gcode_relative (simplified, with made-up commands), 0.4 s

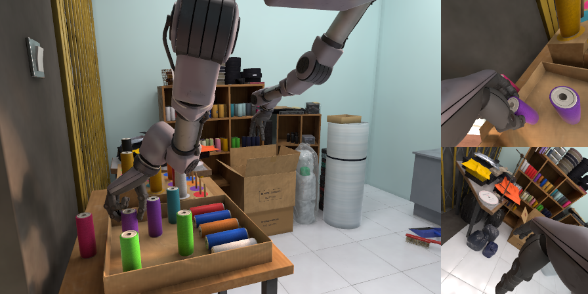R 624 -129 184, 0 0 -100, 100 0 0, 96, tips 15 -12 123, 26 105 124, 5 106 125, -16 106 122, -40 102 103. L 112 470 104, 0 0 -100, -38 -93 0, 35, tips 15 -21 125, 23 -71 126, 5 -71 126, -11 -40 66, -27 -37 59. Base. Camera -616 455 420, 93 -30 -20, -31 -95 -2

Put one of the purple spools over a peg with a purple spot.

T2 G91 G1 X0.0 Y0.0 Z60.0 A0.0 B0.0 C0.0 S17.4
T2 M100 (thumb) 0.8 -10.1 -3.6
T2 M100 (index) -0.9 5.9 -1.9
T2 M100 (middle) 0.0 6.1 -2.5
T2 M100 (ring) 0.1 0.0 -3.1
T2 M100 (little) -0.1 -0.1 -2.4
